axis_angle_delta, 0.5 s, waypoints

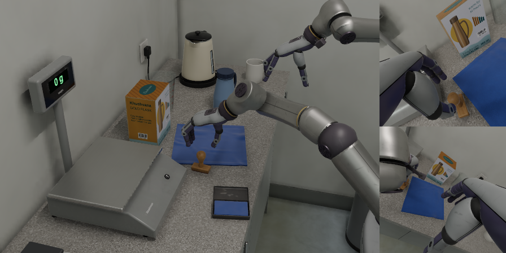R 433 -266 301, 0 0 -100, 99 -15 0, 106, tips 16 -12 136, 28 115 137, 6 116 138, -18 116 134. L 669 -130 117, 12 -6 -99, -99 0 -12, 57, tips 17 -16 137, 26 -88 138, 6 -90 138, -15 -92 134. Camera 384 1088 927, 22 -83 -52, -97 -26 -1

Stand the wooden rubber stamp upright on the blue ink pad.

right position: 0.0 0.0 0.0
left position: 0.2 0.0 -1.3; rotation: -0.39 -0.92 -0.07 0.1; gripper: 5.3; thumb: 0.0 -0.5 0.0; index: 0.0 0.2 0.0; middle: 0.0 0.1 0.0; ring: 0.0 0.5 0.0
